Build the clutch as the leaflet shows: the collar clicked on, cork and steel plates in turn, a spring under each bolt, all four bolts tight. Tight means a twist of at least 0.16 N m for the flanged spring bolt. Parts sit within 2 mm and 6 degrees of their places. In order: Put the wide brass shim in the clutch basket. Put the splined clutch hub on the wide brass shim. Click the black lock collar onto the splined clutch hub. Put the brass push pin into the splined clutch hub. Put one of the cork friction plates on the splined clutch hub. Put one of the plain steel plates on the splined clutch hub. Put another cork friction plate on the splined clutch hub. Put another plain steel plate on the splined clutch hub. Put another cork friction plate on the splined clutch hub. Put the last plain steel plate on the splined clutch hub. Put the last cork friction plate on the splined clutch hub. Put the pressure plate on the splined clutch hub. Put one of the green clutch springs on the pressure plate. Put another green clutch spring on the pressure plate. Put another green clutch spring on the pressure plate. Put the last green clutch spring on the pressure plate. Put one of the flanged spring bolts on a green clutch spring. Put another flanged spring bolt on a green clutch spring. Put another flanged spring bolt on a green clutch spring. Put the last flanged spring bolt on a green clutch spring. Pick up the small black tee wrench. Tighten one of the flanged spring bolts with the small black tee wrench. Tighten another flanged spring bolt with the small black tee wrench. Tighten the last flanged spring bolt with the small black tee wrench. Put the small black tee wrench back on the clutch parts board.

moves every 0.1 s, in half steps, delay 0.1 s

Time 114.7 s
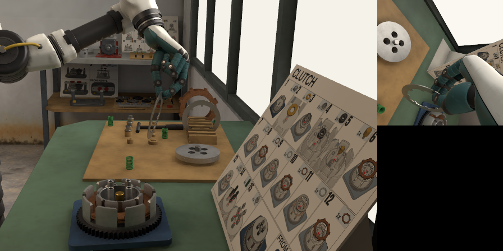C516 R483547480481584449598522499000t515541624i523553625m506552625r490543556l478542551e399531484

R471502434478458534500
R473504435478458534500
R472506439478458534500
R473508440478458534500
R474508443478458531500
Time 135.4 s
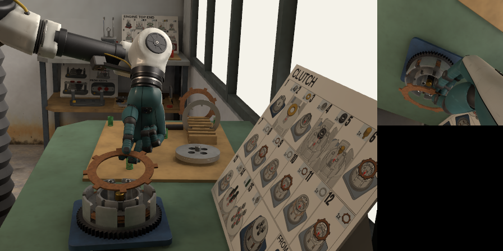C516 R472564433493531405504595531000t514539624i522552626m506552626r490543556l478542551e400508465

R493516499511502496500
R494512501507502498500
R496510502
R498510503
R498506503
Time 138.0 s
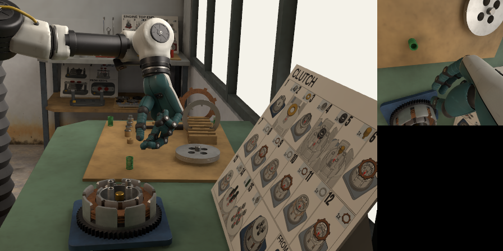C516 R477568468472560425561571535009t515535624i523559626m506559625r490540566l479540559e401516473

R514496560520544465500
R513496561520542465500
R514498562522542466500
R514498562522542466500
R516498566523540465500
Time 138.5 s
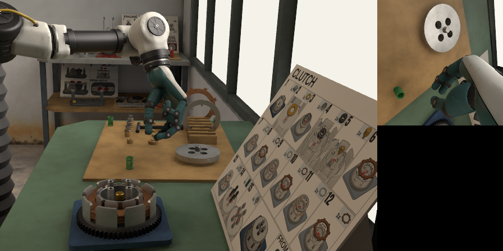C516 R481569484470581450589543516009t515535624i523559626m506559625r490540566l479539560e400518474

R515498568521538463500
R512500568521538463500
R512500568523538462500
R509498566521538461500
R509496563521538461500
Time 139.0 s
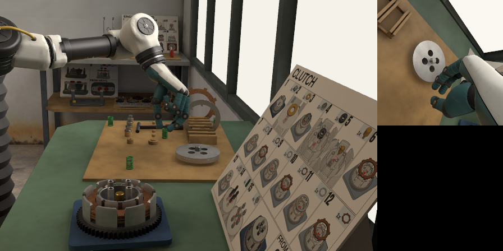C516 R486570502487596475599510488009t515535624i523559626m506559625r490540566l479539560e396527481

R507496559523538462500
R505496555523538462500
R501494550521540463500
R498494547521540463500
R496494543523540465500
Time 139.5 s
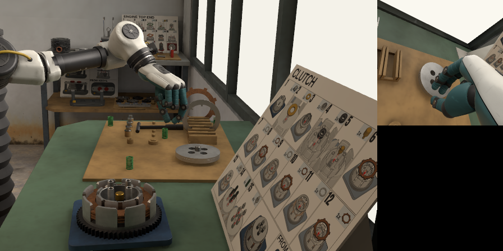C516 R488569516515599494587484454009t515535624i523559626m506559625r490540566l479539560e388538493

R495494539525540466500
R494494536526538467500
R493496535526538467500
R491494537527540466500
R489494537529538467500
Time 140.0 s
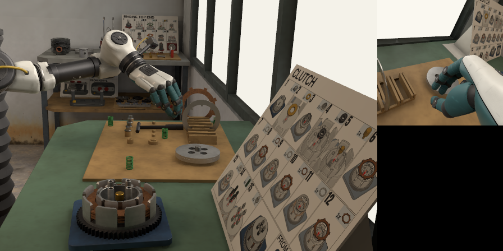C516 R488568526544590505559475423009t515535624i523559626m506559625r490540566l479539560e382545506

R487492536530536465500
R487492536530536465500
R486492537529534464500
R483490540530534462500
R482490539531530464500
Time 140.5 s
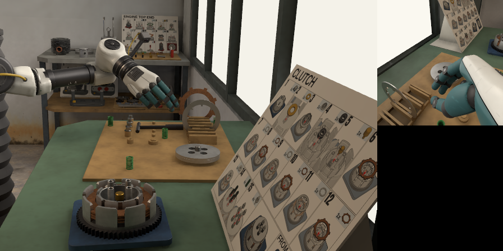C516 R486566536572569508524485404009t515535624i523559626m506559625r490540566l479539560e376548519

R483490538529526467500
R485492532522520472500
R490494525517516478500
R504502514510508487500
R518508507
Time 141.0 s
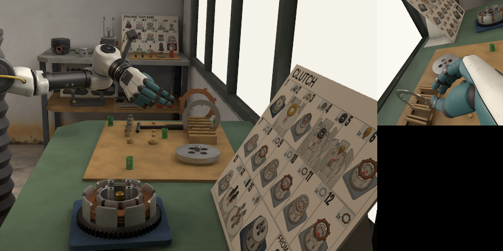C516 R484564543586550505506500400009t515535624i523559626m506559625r490540566l479539560e373548528

R517508501501500498500
hold
hold
hold
hold
